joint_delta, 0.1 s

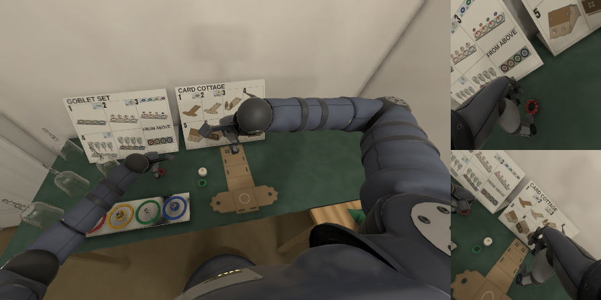R joints 75 52 -77 134 47 -90 78, 458 -159 254, 0 0 -100, 100 0 0, 29, tips 16 17 107, 16 77 107, 6 44 74, -10 40 66, -21 39 60. L joints 40 26 -58 85 20 -63 49, 602 117 31, 0 0 -100, -100 7 0, 29, tips 16 -16 107, 16 -77 107, 6 -44 75, -10 -40 66, -21 -39 60. Torso joints 748. Base. Head -20 51. Camera 121 -26 673, 59 -21 -78, -34 -94 0

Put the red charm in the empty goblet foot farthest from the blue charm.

R500499499499500499500499t500500500i500500500m500500500r500500500l500500500 L494498499490495512500500t500500500i500500500m500500500r500500500l500501500 B500500500
